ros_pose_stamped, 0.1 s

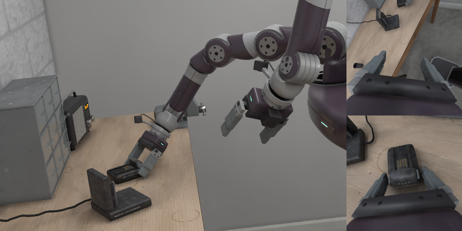R 653 -353 21, 64 35 -68, 48 -88 0, 91. L 349 129 265, 49 -48 -73, -87 -30 -38, 94. Camera 496 1381 699, 1 -96 -29, -99 2 -11
right_pose: {position: {x: 0.6531, y: -0.3532, z: 0.0208}, orientation: {x: -0.889, y: -0.225, z: -0.386, w: 0.097}}
right_gripper: {position: 0.0908}
left_pose: {position: {x: 0.3491, y: 0.1292, z: 0.2650}, orientation: {x: 0.720, y: -0.590, z: 0.364, w: 0.033}}
left_gripper: {position: 0.0940}

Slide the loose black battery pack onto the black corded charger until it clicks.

right_pose: {position: {x: 0.6533, y: -0.3527, z: 0.0213}, orientation: {x: -0.889, y: -0.225, z: -0.386, w: 0.098}}
right_gripper: {position: 0.0369}
left_pose: {position: {x: 0.3492, y: 0.1293, z: 0.2649}, orientation: {x: 0.720, y: -0.590, z: 0.365, w: 0.033}}
